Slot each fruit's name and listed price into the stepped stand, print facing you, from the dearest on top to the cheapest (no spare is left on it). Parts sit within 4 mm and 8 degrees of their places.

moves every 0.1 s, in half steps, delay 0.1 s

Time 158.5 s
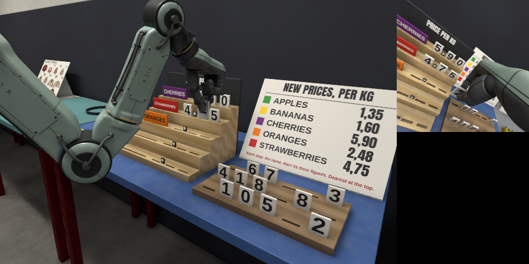C518 R502542433509599509570487570000t519547649i522567651m508552581r486549573e436563387

R444514585
R441518586502502501500
R447524576
R460530562
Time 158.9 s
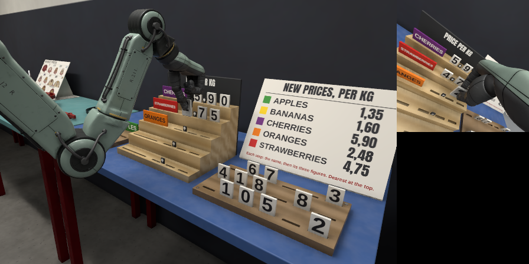C518 R489546452508599509571488569000t519547649i522567651m508552581r486549573e427565396

R475540537
R492542514
R499532502
R501518498500500500500
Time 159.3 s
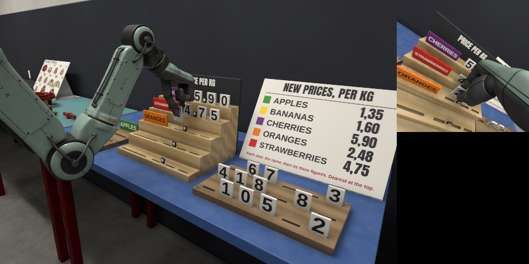C518 R485554459508599509571488569000t519547649i522567651m508552581r486549573e420568394

R500508500
R500502500
hold
hold
